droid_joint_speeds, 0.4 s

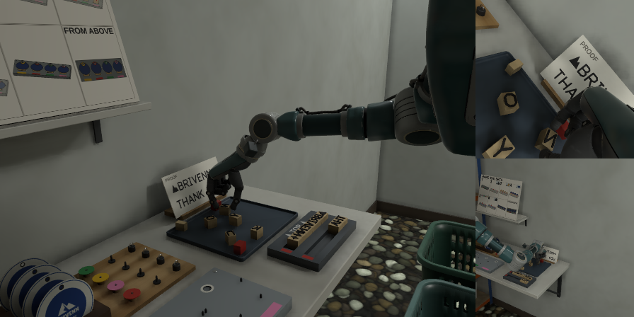R joints 18 49 -23 81 59 -48 -11, 563 -350 31, 0 0 -100, 96 28 0, 15, tips 15 26 124, 15 68 125, 7 43 74, -10 40 66, -21 39 59. Torso joints 780. Base. Camera 87 390 412, 49 -83 -29, -87 -50 -3

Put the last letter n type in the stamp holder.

[0.00, 0.00, 0.00, 0.00, 0.00, 0.00, 0.00, 0.91, -0.001, 0.006, 0.000, -0.001, -0.013, 0.000, 0.000, 0.000, 0.000, 0.000, 0.000, 0.000, 0.000, 0.000, 0.000, 0.000, 0.000, 0.000, 0.000]
